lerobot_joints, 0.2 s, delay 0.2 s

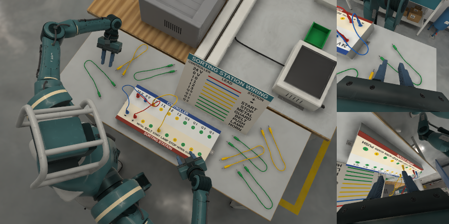R joints 46 81 -65 126 99 -46 -41, 359 -206 186, 17 62 -77, -96 26 0, 50. L joints 82 61 -113 69 124 -98 33, 352 405 124, -60 -37 -71, -53 85 0, 31. Torso joints 473. Base. Camera 179 -304 1511, 18 22 -96, 79 -61 1
{"right_j1.pos": 45.9, "right_j2.pos": 80.6, "right_j3.pos": -64.6, "right_j4.pos": 126.4, "right_j5.pos": 99.2, "right_j6.pos": -46.0, "right_j7.pos": -41.4, "right_grip.pos": 45, "left_j1.pos": 81.6, "left_j2.pos": 61.2, "left_j3.pos": -112.6, "left_j4.pos": 68.6, "left_j5.pos": 123.9, "left_j6.pos": -97.8, "left_j7.pos": 32.8, "left_grip.pos": 28, "t1.pos": 472.9, "forward.pos": 0.0, "left.pos": 0.0, "turn_left.pos": 0.0}

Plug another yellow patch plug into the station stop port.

{"right_j1.pos": 45.9, "right_j2.pos": 80.6, "right_j3.pos": -64.6, "right_j4.pos": 126.4, "right_j5.pos": 99.2, "right_j6.pos": -46.0, "right_j7.pos": -41.5, "right_grip.pos": 45, "left_j1.pos": 80.2, "left_j2.pos": 58.4, "left_j3.pos": -112.3, "left_j4.pos": 66.1, "left_j5.pos": 123.8, "left_j6.pos": -97.2, "left_j7.pos": 31.9, "left_grip.pos": 28, "t1.pos": 472.8, "forward.pos": 0.0, "left.pos": 0.2, "turn_left.pos": 0.0}
